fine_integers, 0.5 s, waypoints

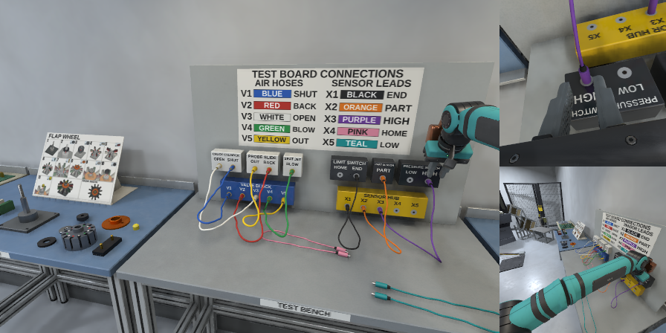R 830 13 227, 49 -5 -87, 11 99 0, 24. Base. Camera -131 469 563, 94 14 -33, 14 -99 -1
83017,1321,22718,1411,26193,-369,2438,0,0,0

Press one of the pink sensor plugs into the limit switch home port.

83000,1204,22719,1412,26195,-370,2438,7,4298,2
